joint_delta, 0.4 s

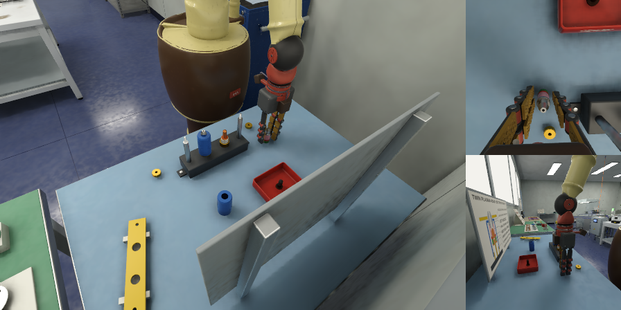R joints 14 15 41 102 0 22 -6, 477 -112 849, -1 0 -100, -13 -99 0, 35. Torso joints 258. Camera 785 -570 1377, -46 45 -76, 67 74 4

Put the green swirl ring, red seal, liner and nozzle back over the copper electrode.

R499506504496499491501482
